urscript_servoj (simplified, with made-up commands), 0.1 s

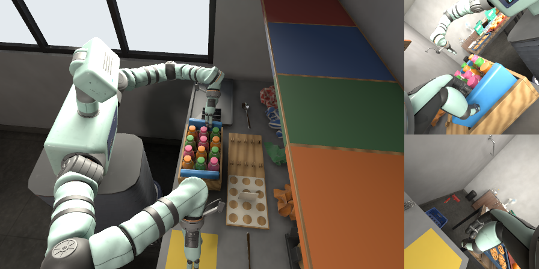R joints 150 93 -136 120 -150 135 -90, 441 -444 941, -2 -13 -99, -14 -98 14, 11, tips 13 27 105, 18 51 105, 3 52 105. L joints 74 55 -37 96 138 -92 -20, 527 103 899, -2 -17 -99, 15 97 -17, 14, tips 10 -30 103, 17 -57 105, 3 -57 106. Torso joints 130. Base. Camera 449 -569 1645, 5 63 -77, 100 -6 1
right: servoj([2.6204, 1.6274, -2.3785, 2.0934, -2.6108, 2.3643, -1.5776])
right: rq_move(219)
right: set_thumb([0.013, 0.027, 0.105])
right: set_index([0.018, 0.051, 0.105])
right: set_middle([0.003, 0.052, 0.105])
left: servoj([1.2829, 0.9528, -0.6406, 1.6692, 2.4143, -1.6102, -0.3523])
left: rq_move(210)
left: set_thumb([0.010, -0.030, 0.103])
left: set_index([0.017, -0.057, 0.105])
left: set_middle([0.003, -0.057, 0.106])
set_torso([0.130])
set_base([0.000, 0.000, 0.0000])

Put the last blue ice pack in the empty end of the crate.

right: rq_move(221)
right: set_thumb([0.012, 0.027, 0.105])
right: set_index([0.017, 0.051, 0.105])
left: servoj([1.2706, 0.9514, -0.6352, 1.6726, 2.4048, -1.5969, -0.3560])
left: rq_move(255)
left: set_thumb([0.015, -0.058, 0.090])
left: set_index([0.017, -0.039, 0.099])
left: set_middle([0.004, -0.046, 0.102])
set_base([0.000, 0.000, -0.0001])
